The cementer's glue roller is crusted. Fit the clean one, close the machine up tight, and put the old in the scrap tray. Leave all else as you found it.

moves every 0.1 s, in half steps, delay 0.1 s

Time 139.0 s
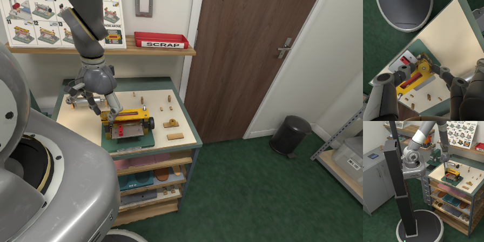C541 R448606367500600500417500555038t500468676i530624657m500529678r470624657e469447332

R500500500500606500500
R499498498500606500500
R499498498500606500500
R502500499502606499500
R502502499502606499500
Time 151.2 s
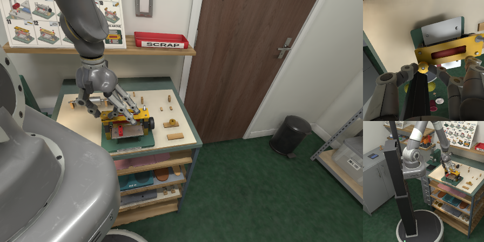C541 R448606367501600500599499511022t500476675i530606671m500521677r470606671e443446329

R500498497498394501500
R500498497498394501500i500497501r500497502
R500498497500394500500i500499500r500495502
R500498497500394500500
R500498497498394501500i500497501r500498501
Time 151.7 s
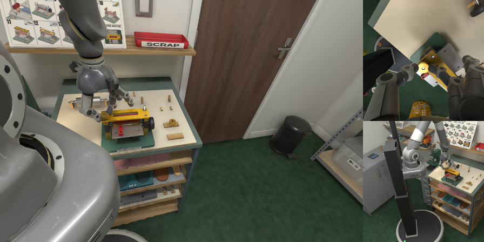C541 R448606367501600501531499595022t500476675i530602673m500521678r470597675e454445330

R502498499498394501500r500497501
R502498499498394501500i500496502
R500498497498394501500i500496502
R502498499500394500500
R502498499500394500500
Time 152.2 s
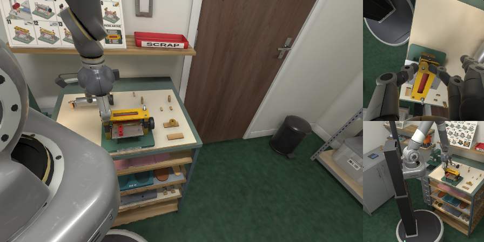C541 R448606367500600500442500582022t500476675i530597676m500521678r470594676e463446331

R502498499500392500500
R502498499500394500500
R502498499500394500500
R502500499499394498500
R502500499499394498500
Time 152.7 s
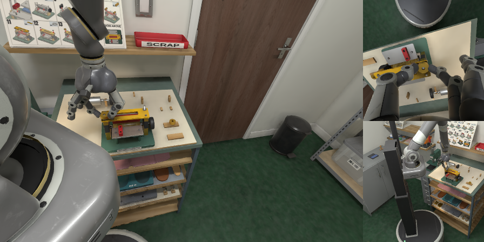C541 R448606367500600500402500482022t500476675i530595676m500521678r470594676e475448332

R502498499500394500500
R502498499500392500500
R502500499500394500500
R500500500500398500500
R502498499500398500500
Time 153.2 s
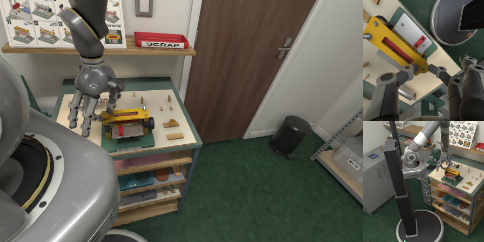C541 R448606367500600500455500410022t500476675i530595676m500521678r470594676e484451332

R502498499500400500500e541518500
R500496500500434500500
R500494500500476500500
R499496498
hold
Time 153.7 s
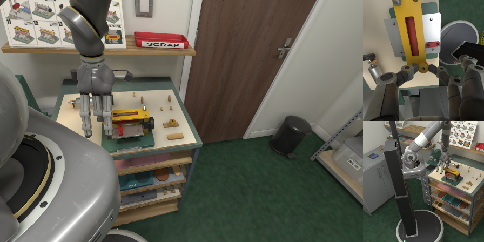C541 R448605367500600500514500401022t500476675i530595676m500521678r470594676e491454332

hold
R501474502
R507448502
R532438505501506502500
R563442510501512502500
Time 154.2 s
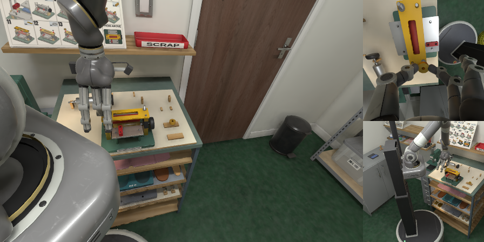C541 R450598368500600500513500401022t500476675i530595676m500521678r470594676e492451328

R588466516498516501500
R601492518498520501500
R607508520500520500500e552516478
R607514520500520500500e550520482
R605520517500520500500e544524490
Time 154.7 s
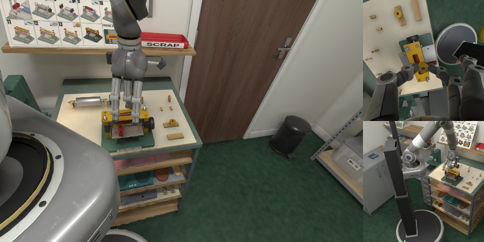C541 R475593373500600500496500400022t500476675i530595676m500521678r470594676e504448315

R602528517499520498500e540528495
R598538518500518497500e541536503
R592548518502516499500e542542510
R585560515502516499500e540548517
R575572513502514499500
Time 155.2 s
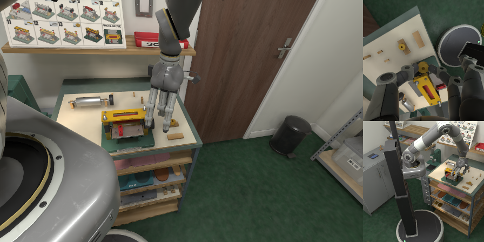C541 R502603378499600500479500402022t500476675i530595676m500521678r470594676e516458315

R559586511502512499500
R543594509500508497500
R525592505500504497500
R513582503502502499500
R503558500
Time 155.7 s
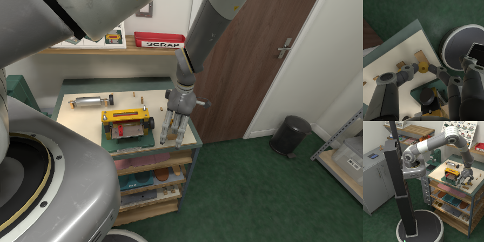C541 R515627380499600499471499404022t500476675i530595676m500521678r470594676e525476324

R500534500
R498514501
hold
hold
hold
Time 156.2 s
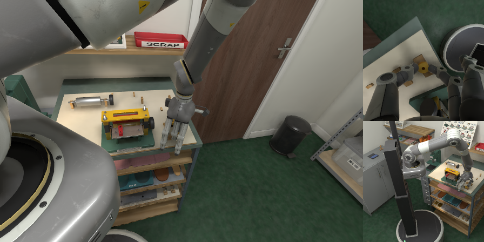C541 R516634380500600500471500404022t500476675i530595676m500521678r470594676e526482328

hold
R500500500t500510497m500484494
Rt500503499m500494498
Rt500499500m500501500
R500496500t500498500m500502500
R497474500500502500500t500497500m500503500
R497448500500504500500t500496500m500503500
R492420499500512500500t500488500i500514492m500512500r500514493
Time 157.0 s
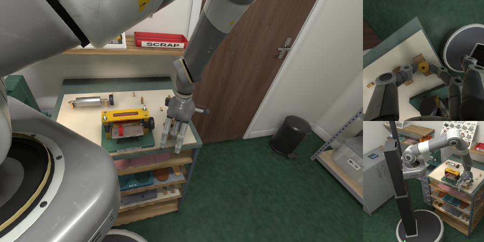C541 R515630380500600500470500405028t500473676i530595676m500524678r470594676e525477325

R483404498500524500500t500481500i500519489m500519500r500517491
R470398499500544500500i500519488m500517500r500517490
R456404497498562501500i500515489r500516489
R441420497498580501500i500511491r500513490e427426493
R432438496498594501500i500508494r500509492e417434503
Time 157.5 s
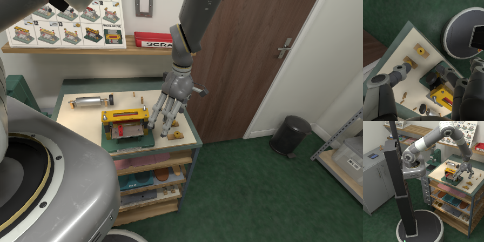C541 R507605380500600501435501424066t500455676i530618662m500544678r470617663e512456318

R431458497498598501500r500505496
R433474498498594501500i500502499
R437486495498592501500r500501499
R435492496498592501500
R435496496500590500500r500501499
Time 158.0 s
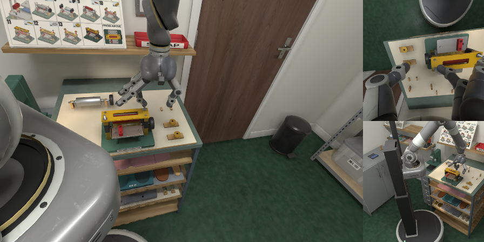C541 R489596378500600500400500506067t500454676i530623658m500544678r470623658e493446321

R434498495500590500500i500502498r500504496
R435500496500592500500
R435500496500594500500
R435502496500592500500
R448516496501572502500i500503497
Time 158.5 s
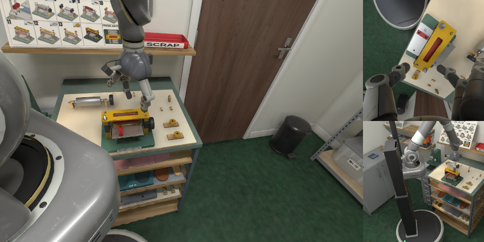C541 R472596378501600500436500576067t500454676i530623659m500544678r470622659e478443324

R467532498501546502500
R486528499498524501500
R496512498
hold
hold
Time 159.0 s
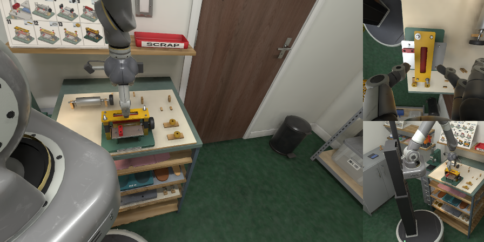C541 R464601377500600499471501596067t500454676i530622659m500544678r470622660e470445329

R500524500
R501546502
R500550500
R500538500
R500522500
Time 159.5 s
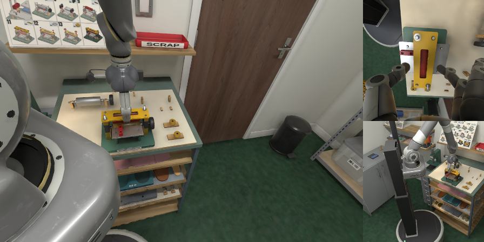C541 R464609377500600499471501596067t500454676i530622659m500544678r470622660e470450335

hold
hold
hold
Rt500504500i500502498m500496500r500503497
Rt500505500m500495500
Rm500495500
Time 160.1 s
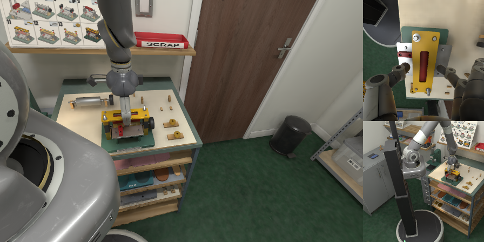C541 R464611377500600500471500596064t500455676i530622660m500543678r470621660e470452337

Rt500505500m500495500
Rt500505500m500495500
Rt500505500m500495500
Rt500505500m500499500
Rm500493499r500503497
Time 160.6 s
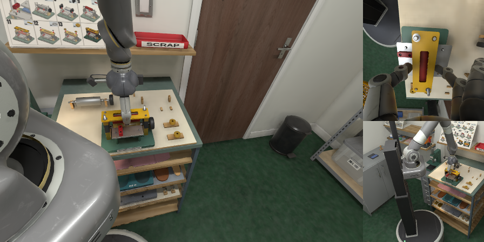C541 R464611377500600500471500596053t500461676i530621660m500538678r470621660e470452337

Rt500510497i500499500m500482495r500499500
Rt500517495i500496503m500471491r500496503
Rt500519495i500493505m500470491r500494505
Rt500520495i500495504m500469491r500495503
Ri500497502r500496502
R500496500i500499501r500497502
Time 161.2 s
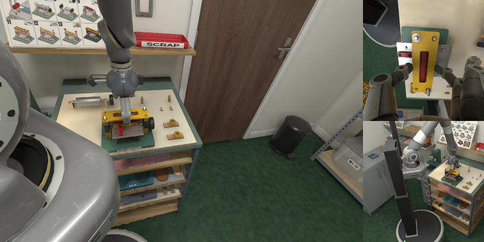C541 R464611377500600500471500596050t500462675i530610669m500535678r470611668e470452337

R500484500r500492505
R500472500i500497502r500492505
R499462498i500498501r500495503
R499458498m500470490r500496502
R502472499i500499501
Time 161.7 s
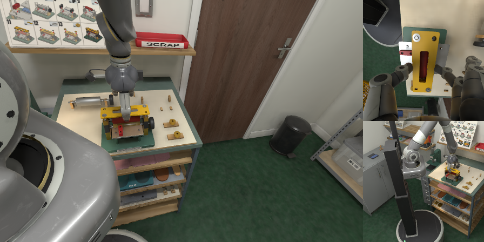C541 R464606377500600500471500596050t500462675i530607671m500535678r470603673e470448333

R502492499500500500500i500496502r500497501
Ri500497502r500497501
Rr500497501
R500498500i500498501r500496502
R503496500500502500500i500499500
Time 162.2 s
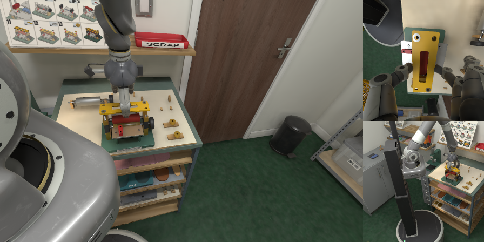C541 R464603377500600500471500596050t500463675i530605672m500535678r470598675e470446331

R514482504500512500500
R529470507500526500500i500498501
R550470511500546500500i500496502r500499500
R568480517500562500500
R572490521500566500500
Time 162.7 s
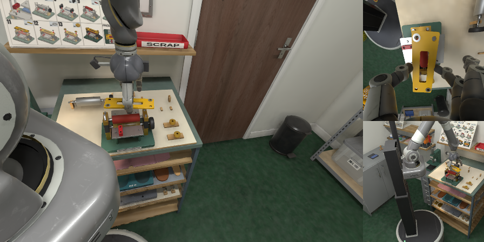C541 R472597379500600500497500600050t500463675i530600674m500535678r470594677e473444327

R572496518500566500500i500498501
R573500520500568500500
R575506519500568500500
R575516519500566500500
R572528518502566499500
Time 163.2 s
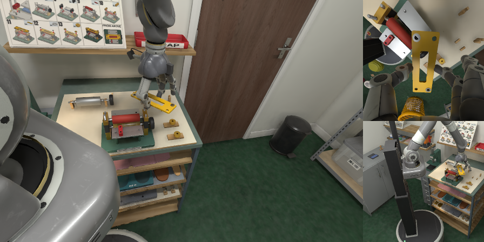C541 R491597384500600500554500584050t500463675i530598675m500535678r470594676e476447330

R571546517502566499500
R566566518500562500500
R555584514500550500500
R540596511502536499500
R522596505503522497500
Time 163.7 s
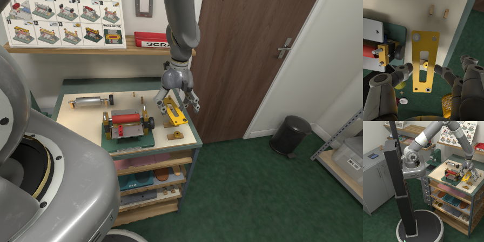C541 R510615389499600499593501537050t500463675i530598675m500535678r470594676e485465345

R510586502502510499500
R503562500502502499500
R500536500
R499514498
hold
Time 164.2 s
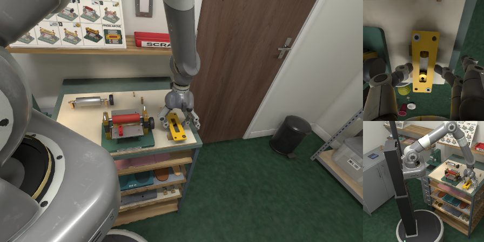C541 R513633390500600500596500530050t500463675i530598675m500535678r470594676e488477351

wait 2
R500500500t500510498m500484496
Rt500499500m500499500
Rt500499500m500501500
R500494500t500498500m500502500
R500474500t500497500m500503500
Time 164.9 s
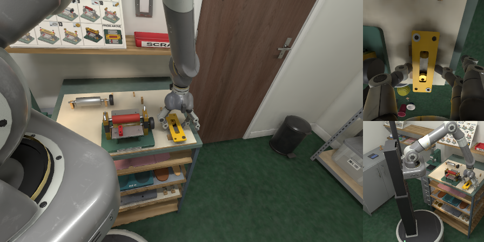C541 R513633390500600500595500530054t500460676i530598675m500537678r470594676e488476350

R499448498t500493500i500508496m500507500r500509496
R496420498500494500500i500516491r500517491
R490400498500488500500i500515490r500517490
R485392497500478500500i500511492r500516489
R476396493497468500500i500510492r500514489
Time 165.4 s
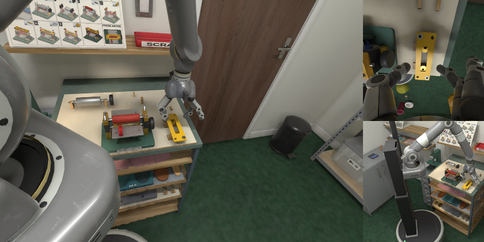C541 R511613390500600501593499536067t500454676i530612667m500544678r470611668e483459340

R465408492497454500500i500510492r500511492
R457422491498440501500r500507495
R454444488498434501500i500504496
R454468488497432500500i500502498
R453486490497432500500
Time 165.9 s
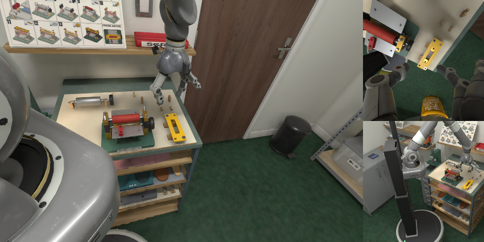C541 R501592387500600501563499578068t500454676i530623658m500544678r470624657e478446328

R451496491498432501500
R451504488498434501500
R454508488498434501500
R453518490498434501500
R456528490500436500500
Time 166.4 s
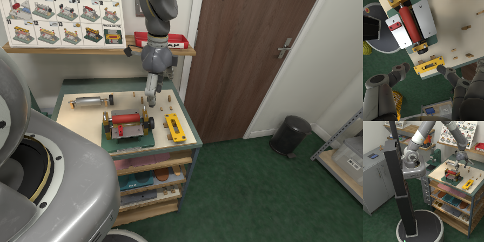C541 R488593384500600500502500600068t500454676i530624657m500544678r470624657e478444326

R468538493500452500500
R481542495500472500500
R489530496500488500500
hold
hold
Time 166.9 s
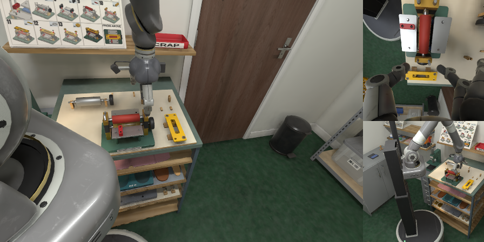C541 R481601382500600500470500596068t500454676i530624657m500544678r470624657e479448330

hold
R501516502
R501532502
R500542500
R500546500
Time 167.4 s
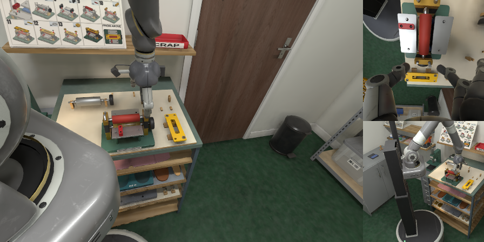C541 R481606382500600500471500596068t500454676i530624657m500544678r470624657e480452334

R500540500
R500528500
R500514500
hold
hold
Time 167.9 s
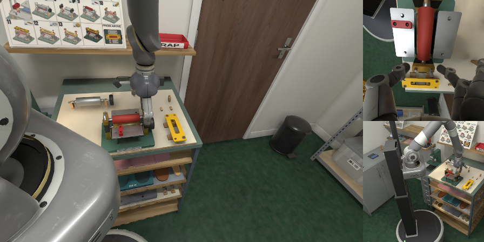C541 R481614382500600500471500596068t500454676i530624657m500544678r470624657e480456339

Rt500504500m500496500
Rt500505500m500495500
Rt500505500m500495500
Rt500505500m500495500
Rt500505500m500495500
Rt500505500m500495500
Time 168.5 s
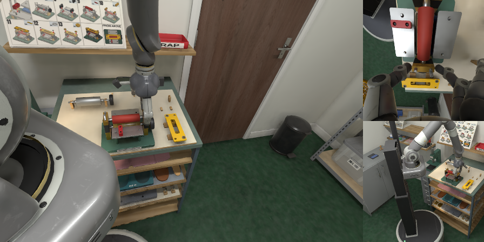C541 R481614382500600500471500596058t500458676i530624657m500539678r470624657e480456338

Rt500499500m500495500
Rt500503500m500495499
Rt500509498i500495505m500487496r500497502
Rt500515497i500493506m500479494r500493506
Rt500516496i500493506m500478494r500493506
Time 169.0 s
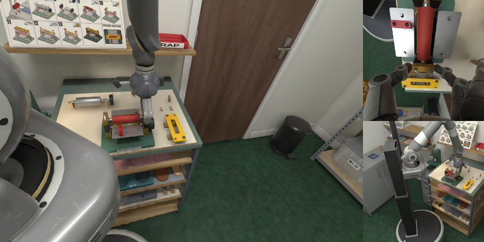C541 R481614382500600500471500596051t500461676i530623659m500535678r470622659e480456338

Rt500516496i500492506m500478494r500492506
Ri500492506r500492506
R500498500i500492506r500492506
R500488500i500492505r500492505
R502476499i500492505r500493504
